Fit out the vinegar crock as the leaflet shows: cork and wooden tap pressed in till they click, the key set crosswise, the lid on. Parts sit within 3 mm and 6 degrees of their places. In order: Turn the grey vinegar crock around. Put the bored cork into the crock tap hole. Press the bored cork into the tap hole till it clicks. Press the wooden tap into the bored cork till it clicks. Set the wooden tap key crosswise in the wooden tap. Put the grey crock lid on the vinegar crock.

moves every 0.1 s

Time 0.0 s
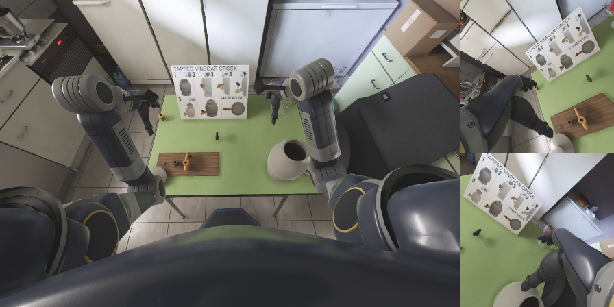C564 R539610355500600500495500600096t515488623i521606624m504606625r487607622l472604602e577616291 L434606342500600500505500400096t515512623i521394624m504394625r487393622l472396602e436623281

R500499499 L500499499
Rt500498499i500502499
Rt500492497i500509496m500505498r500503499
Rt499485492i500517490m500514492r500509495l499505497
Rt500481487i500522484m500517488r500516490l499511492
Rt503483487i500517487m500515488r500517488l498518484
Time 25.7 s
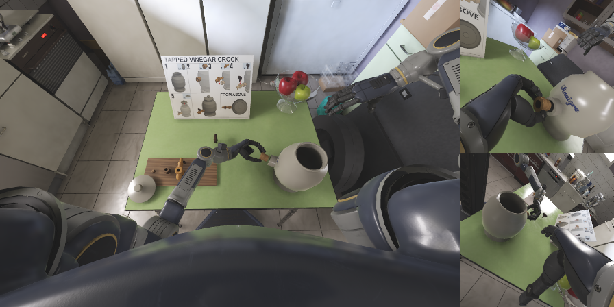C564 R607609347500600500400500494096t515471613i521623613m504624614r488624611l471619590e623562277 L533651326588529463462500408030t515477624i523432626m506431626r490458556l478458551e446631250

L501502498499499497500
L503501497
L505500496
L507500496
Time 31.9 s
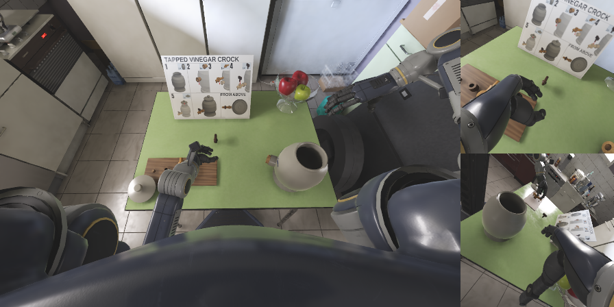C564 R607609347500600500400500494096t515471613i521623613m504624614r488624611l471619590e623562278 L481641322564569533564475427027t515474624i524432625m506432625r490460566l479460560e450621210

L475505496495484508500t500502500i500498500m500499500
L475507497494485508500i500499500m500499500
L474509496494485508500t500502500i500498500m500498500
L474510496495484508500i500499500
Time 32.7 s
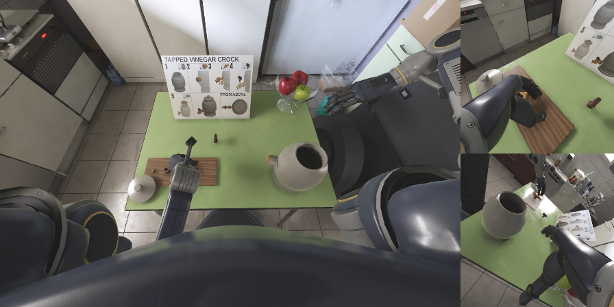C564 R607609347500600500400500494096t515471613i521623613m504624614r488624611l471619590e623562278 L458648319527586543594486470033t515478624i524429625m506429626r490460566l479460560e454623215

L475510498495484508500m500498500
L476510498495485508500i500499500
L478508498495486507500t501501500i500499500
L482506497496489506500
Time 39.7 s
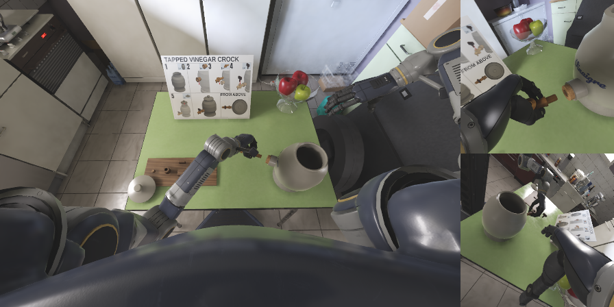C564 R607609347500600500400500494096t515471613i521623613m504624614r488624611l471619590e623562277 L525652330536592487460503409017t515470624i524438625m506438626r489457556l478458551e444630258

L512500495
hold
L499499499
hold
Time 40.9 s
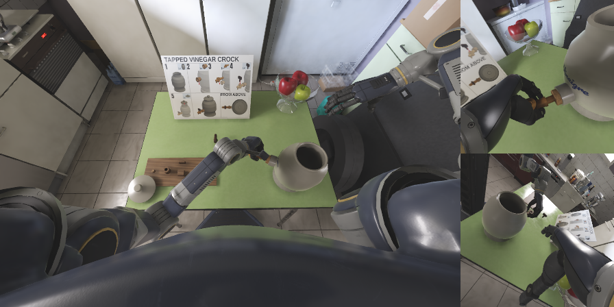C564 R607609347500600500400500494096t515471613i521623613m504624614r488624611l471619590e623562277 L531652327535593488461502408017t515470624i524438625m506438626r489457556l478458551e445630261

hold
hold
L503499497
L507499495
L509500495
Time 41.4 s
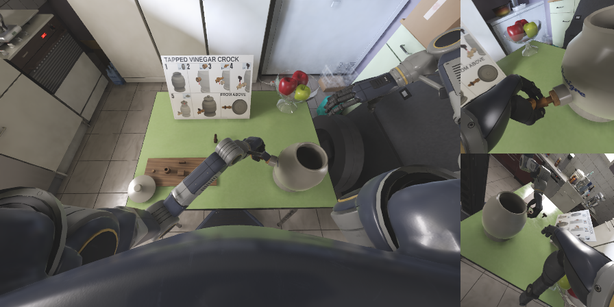C564 R607609347500600500400500494096t515471613i521623613m504624614r488624611l471619590e623562277 L533652326535593488461503408017t515470624i524438625m506438626r489457556l478458551e445630261

L509500495
L509499496
L508499496
L506498496
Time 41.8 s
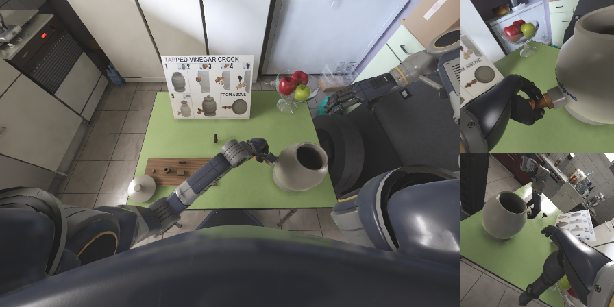C564 R607608347500600500400500494096t515471613i521623613m504624614r488624611l471619590e623562277 L537652325535593488462502408016t513471624i524439625m506439625r489457556l478458551e447630263

L504499497t504486497
L500499498
L496499499
L496499499t505486496
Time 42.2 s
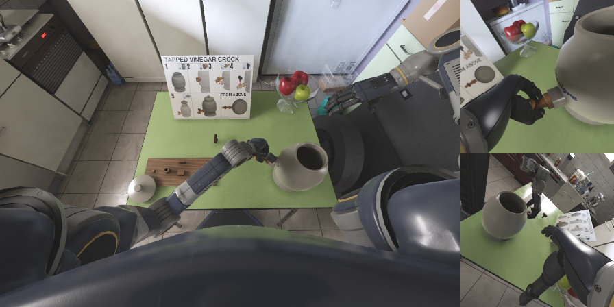C564 R607609347500600500400500494096t515471613i521623613m504624614r488624611l471619590e623562277 L536652325535593488461502408017t513470624i524438625m506438626r489457556l478458551e446630263

Lt504488497i499505499m500506498
Lt503491498i499505499m500505498
hold
hold
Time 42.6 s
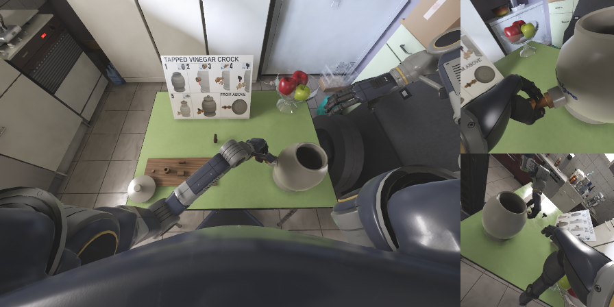C564 R606609347500600500400500494096t515471613i521623613m504624614r488624611l471619590e623562277 L536652325536593488461503408017t514470624i524438625m507438626r489457556l478458551e446630262

Lt503489497i499506498m499507497
Lt502495499i500503499m499503499
Lt499500500i500499500m501500500
Lt500502500i500498500m500498500
Lt500503500i500497500m500497500
L499495499501502500500t500504500i500496500m500496500
L500486499502506502500t500507500i500492500m500491499r500501502l500501501
L500479499503509503500t501510500i500489500m500489499r500500504l501503503
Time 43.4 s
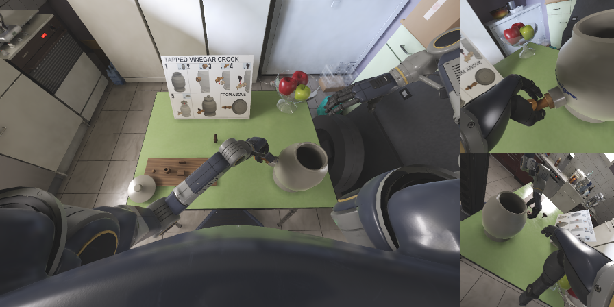C564 R607609347500600500400500494096t515471613i521623613m504624614r488624611l471619590e623562278 L535649325534593488458503410028t514475624i524432626m507432626r490457556l478459551e446629264

L500477499504510503500t501508500r500501505l501502505
L495480502505511503500r501503505
L486484506506513503500r501503504
L477490509506515504500r500502503l500499503
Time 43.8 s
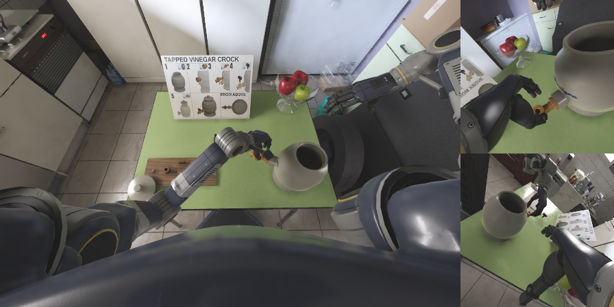C564 R606609347500600500400500494096t515471613i521623613m504624614r488624611l471619590e623562277 L533641326527596490442507419044t515483624i524424626m507423625r490460563l478461556e446628269

L471496512506516504500r500500502
L468499515506516504500t500499500i500501500m500501500r500500502l500500502
L468500517507516505500l500500501
L470502518507517505500t500496500i500502500m499502500r500499501l501501501
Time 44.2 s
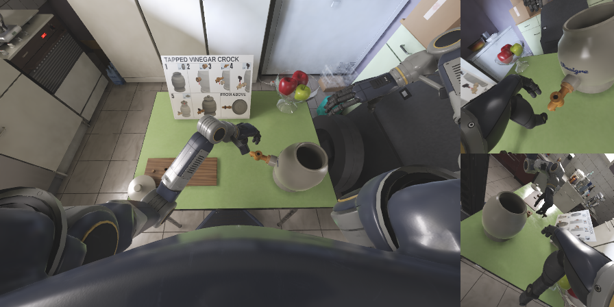C564 R607609347500600500400500494096t515471613i521623613m504624614r488624611l471619590e623562277 L520640333519598494424510436043t515482624i524424626m507424625r490460565l478460558e442628270

L470504517507517505500t500499500i500501500m500501500r500499501e488495512
L470505516507516505500t500497500i500502500m500502500
L470506515507516505500t499500500i500501500m500501500l500500501
L470507515507517505500t500498500i500502500m500501500
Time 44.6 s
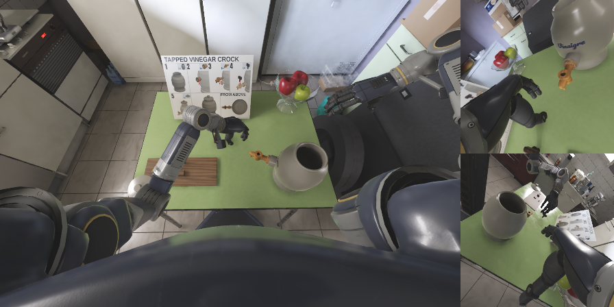C564 R607609347500600500400500494096t515471613i521623613m504624614r488624611l471619590e623562277 L507642341510599500410510458039t515480624i524426625m507426625r490460566l479461559e437626274

L470508515507517505500t500493499i499504499m500503499r500500498l500500499
L470510515506516504500t500498500i500501500m500501500r499500500l501500500
L469511516506516505500t501494499i500503499m500504499r500500499l500500499
L470513516507516505500t500501500i500499500m500500501r500500501l500500501
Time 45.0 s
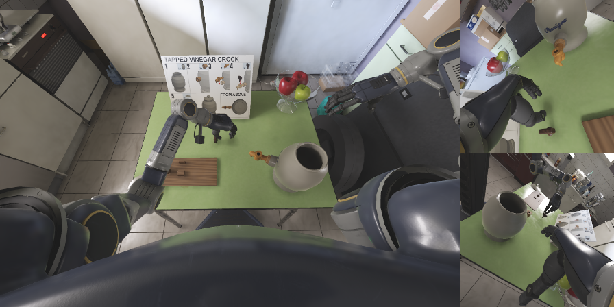C564 R607609347500600500400500494096t515471613i521623613m504624614r488624611l471619590e623562277 L493647349504600508402506483033t515476624i524428625m506428625r490460565l479461559e433623279

L472513514507516504500t500496500i500502500m500502500r500500499l500500499
L476512512506514504500t500501501m500502501r500500501l500500501
L481509509505510503500t500498500i500501500m500502499
L488505505503506502500t500493499i500504500m500505499r500500499l500500499
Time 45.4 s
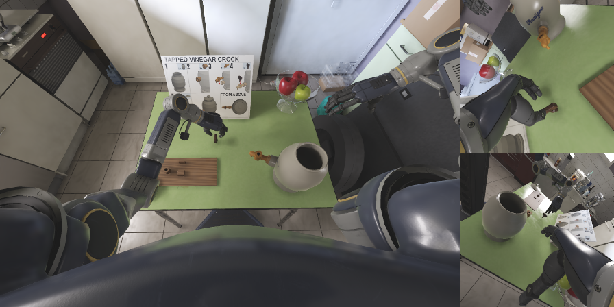C564 R607609347500600500400500494096t515471613i521623613m504624614r488624611l471619590e623562277 L483652355502599517400501503029t515475624i524430625m506430625r490460566l479461559e430621282

L494502502t500501500i500501500m500501500r500500501l501500500
hold
L500500499500500500500r500500501l500500501
hold
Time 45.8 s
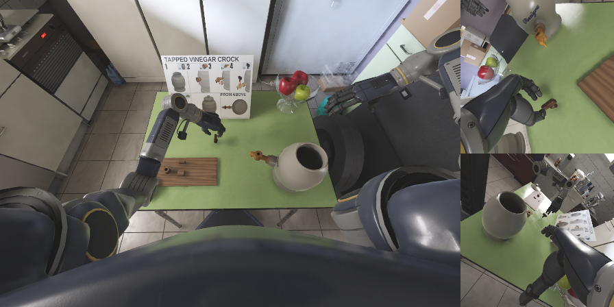C564 R607609347500600500400500494096t515471613i521623613m504624614r488624611l471619590e623562277 L482653356501598517400500506028t515475624i524431625m506432625r490460566l479461559e429620283

L500505499
L500516499500501500500
L500522499t500494500i500504500m500505500
L499522498
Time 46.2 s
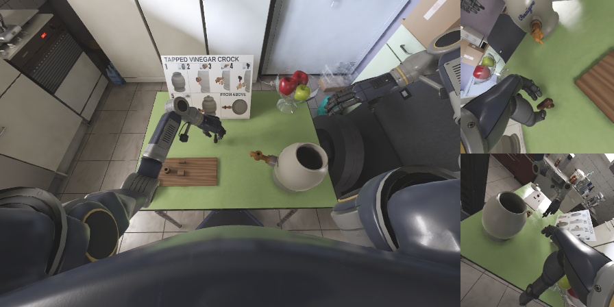C564 R607609347500600500400500494096t515471613i521623613m504624614r488624611l471619590e623562277 L482659356501599517400500507027t515475624i524432625m506432625r490460566l478461560e430621282

L499515498i500504500m500505500
L499506498t500495500i500504500m500505500
L499501499t500496500i500504500m500505500
Lt500496500i500504500m500505500
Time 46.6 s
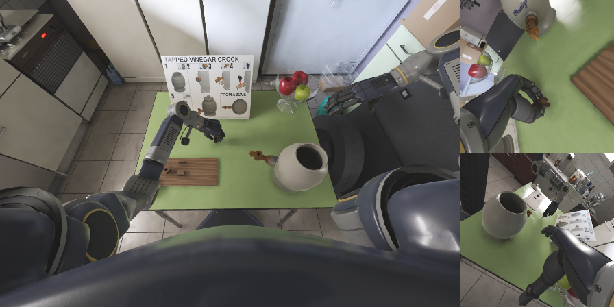C564 R607609347500600500400500494096t515471613i521623613m504624614r488624611l471619590e623562277 L482663355501599517400500507014t515468624i524437625m506439625r490460566l478461560e431622280

Lt500496500i500504500m500505500
Lt500495500i500504500
Lt499500500i500504500m500501500
Lt500497499i500501500m500502499
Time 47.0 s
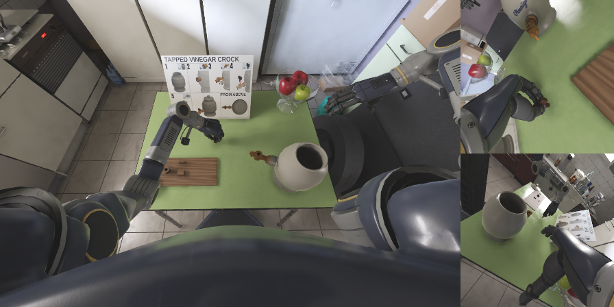C564 R607609347500600500400500494096t515471613i521623613m504624614r488624611l471619590e623562277 L482663355501599517400500507009t515466625i524441626m507442626r490460566l478461560e431622281

L499499499t501492497i499502499m500504498r500500498l501500499
L500497498t501487496i499503498m499506497r500500497l501500497
L500491499
L500482499t501490497i499505498m499506497r500500497l501500497
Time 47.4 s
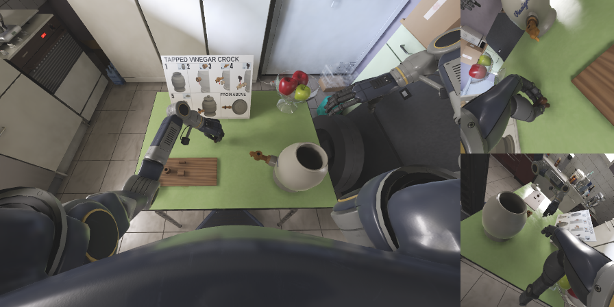C564 R607609347500600500400500494096t515471613i521623613m504624614r488624611l471619590e623562277 L482661355501599517400500507008t515464624i524441625m506443626r490460564l479461557e431622281

L501476500i499505499r500500497l501500497
L501477499r500500497
L500483498
Lr500500497l500500498
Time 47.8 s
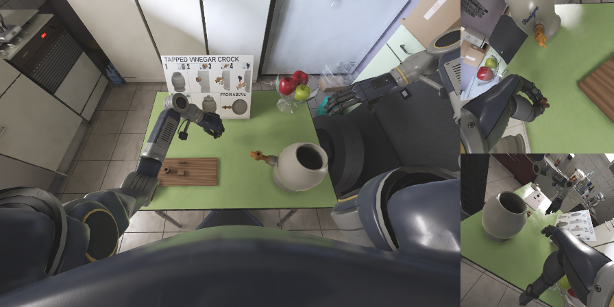C564 R607609347500600500400500494096t515471613i521623613m504624614r488624611l471619590e623562277 L483652355501598517400500507008t515465624i523441625m506443625r491460561l480461555e430620283

L499498499
hold
Lm500506498r499499498l500499499
L505497496500501500500
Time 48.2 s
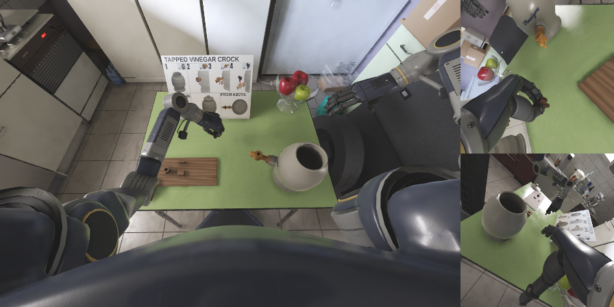C564 R607609347500600500400500494096t515471613i521623613m504624614r488624611l471619590e623562277 L483652355501599517400500507008t515465624i523441625m506443626r490460558l479460553e430620283

L514493491500504501500
L524489484500506501500t500490497r500499499l500499499
L533485478500508500500e504497506
L537482474500509500500
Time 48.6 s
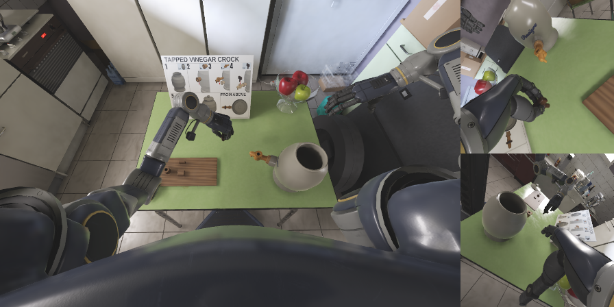C564 R607609347500600500400500494096t515471613i521623613m504624614r488624611l471619590e623562277 L495647348502599517401499517008t515465624i523441625m506443626r490459557l478459551e431620284

L537481474500510500500r500499499l500499499
L537481474499510500500
L538479476499510500500
L539480477500510500500
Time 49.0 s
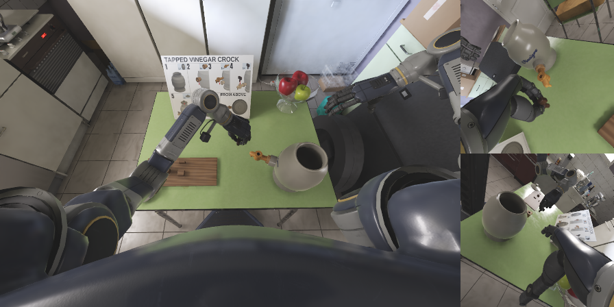C564 R607609347500600500400500494096t515471613i521623613m504624614r488624611l471619590e623562277 L512638337504599516405498532008t515465624i523441625m506443626r490458556l478458551e436618290

L538483477500510500500
L536485477500509499500
L535488478500509499500
L528496482500507500500
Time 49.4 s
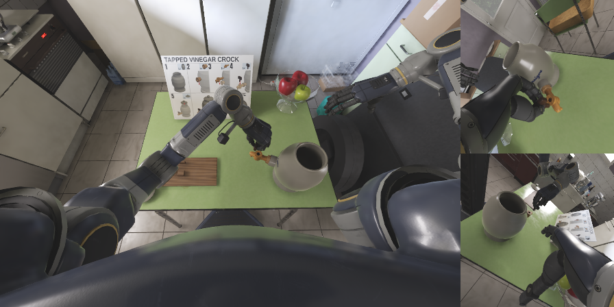C564 R607609347500600500400500494096t515471613i521623613m504624614r488624611l471619590e623562277 L528633327506599515411498545008t515465624i523441625m506443626r490458556l478458551e444614296

L515508489499504500500
L505511495
hold
L499501499
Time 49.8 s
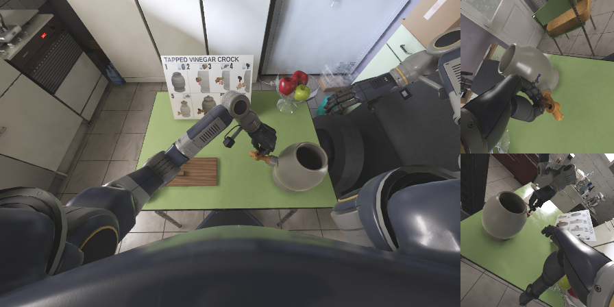C564 R606609347500600500400500494096t515471613i521623613m504624614r488624611l471619590e623562277 L531636326506599514411499547008t515465624i523441625m506443626r490458556l478458551e447614296

hold
hold
L499500499501499499500
L498500499501498498500
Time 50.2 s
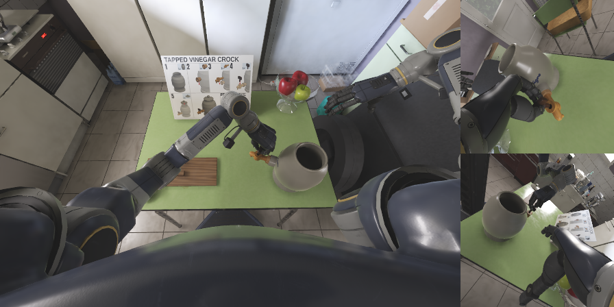C564 R607609347500600500400500494096t515471613i521623613m504624614r488624611l471619590e623562277 L531636326507599515411499546008t515465624i523441625m506443626r490458556l478458551e446614296

L498500499501498498500
L498501499501498498500
L498502499501498498500
L498504499
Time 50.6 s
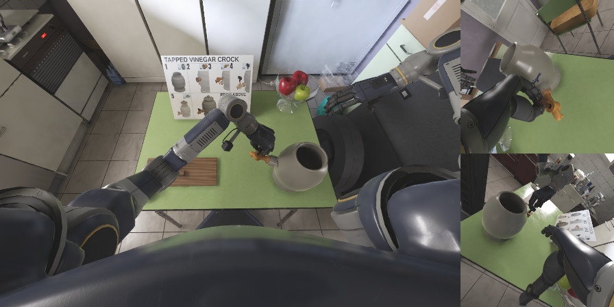C564 R607609347500600500400500494096t515471613i521623613m504624614r488624611l471619590e623562277 L530637326509598516410501543008t515465624i523441625m506443626r490458556l478458551e445616293

L499507499
L499508499
hold
L499501499500499500500
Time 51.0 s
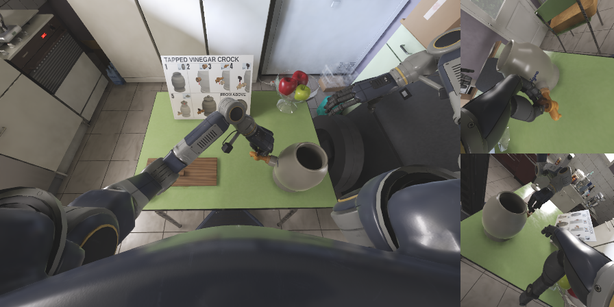C564 R607609347500600500400500494096t515471613i521623613m504624614r488624611l471619590e623562277 L530640326509598516410501543008t515465624i523441625m506443626r490458556l478458551e445617292

hold
hold
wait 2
L499503499500502500500
L498506498500503500500
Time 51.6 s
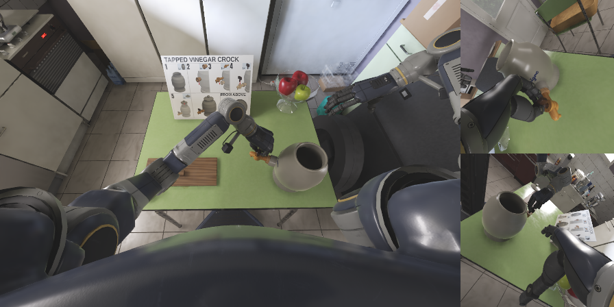C564 R607609347500600500400500494096t515471613i521623613m504624614r488624611l471619590e623562277 L530640326509598516410501543008t515465624i523441625m506443626r490458556l478458551e445617292

L498508498500503500500
L499508499500502500500t500493498i500503499m500505498r500499500
Lt500498499i500501499m500502499
Lt500501500i500499500m500499500r500501500
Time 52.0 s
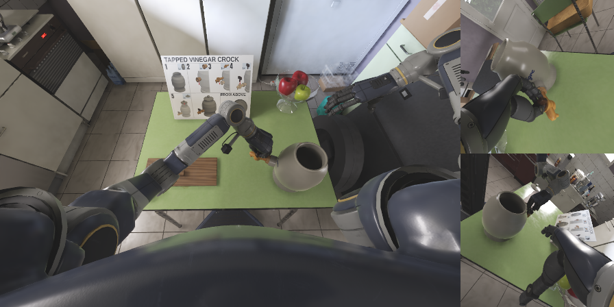C564 R607609347500600500400500494096t515471613i521623613m504624614r488624611l471619590e623562277 L530643326509598516411501546008t515465624i524441625m507443626r490458556l478458551e445618291

Lt500502500i500498500m500498500r500501500
L499497499t500503500i500496500m500496500
L499489499t500504500i500495500m500496500
L499481500t500508500i500491500m500490500r500501502l500502504
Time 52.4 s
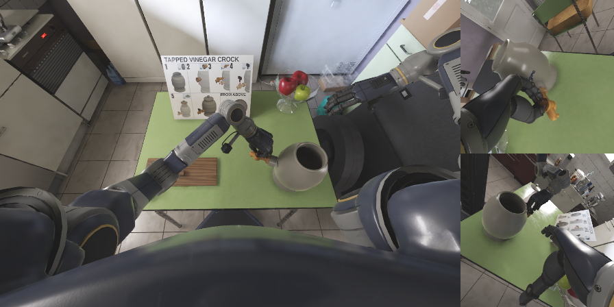C564 R607609347500600500400500494096t515471613i521623613m504624614r488624611l471619590e623562277 L530641326509598516411501546015t515469624i524437625m507439626r490458556l478458551e445617292

L499480499i500494500r500501506l500501503
L499483499l501502506
L499489499
Lm500500499r500500502l500500503
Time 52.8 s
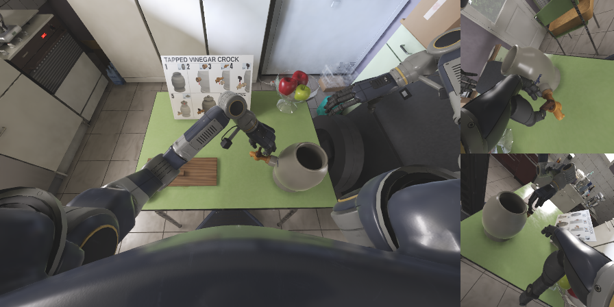C564 R607609347500600500400500494096t515471613i521623613m504624614r488624611l471619590e623562277 L530634326509598516411501546029t515475624i524431625m507431626r490460562l479460556e445615295

Lr500500502l500500502
Ll500500502
L497499499r500500502
L486498496r500500502
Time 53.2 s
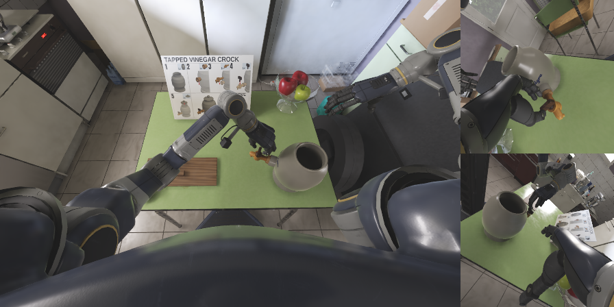C564 R607609347500600500400500494096t515471613i521623613m504624614r488624611l471619590e623562277 L529634326509598516411501546029t515475624i524431625m507431625r490460564l478460559e445615295

L473497493499500500500
L461496489l501500501e480509486
L454495487498500501500r500500501
L451495486
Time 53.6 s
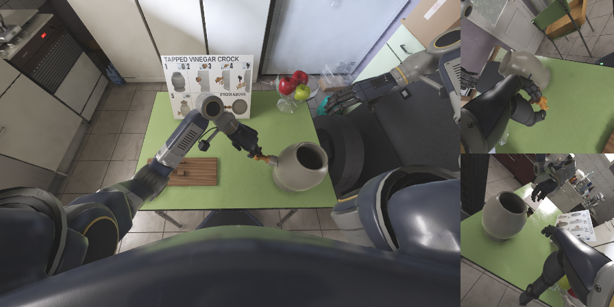C564 R607608347500600500400500494096t515471613i521623613m504624614r488624611l471619590e623562277 L512632321509599514411502546029t515475624i524431625m507431625r490460566l479461560e437619288

L450495486498500502500
L449497488498500502500
L449498489498500502500t500501500i500499500m500499500e482505479
L450499488497501502500e475500482
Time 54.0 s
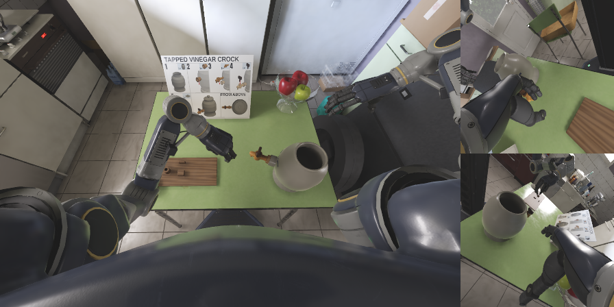C564 R607608347499600500400500494096t515471613i521623613m504624614r488624611l471619590e623562277 L490631316507599512411501545030t515476624i524431625m507431625r490460566l479460560e430624276

L450500487e470497482
L451502487498500502500e468496481
L451503487498500502500t500501500i500499500m500499500e467493480
L450504487497500502500e466490477
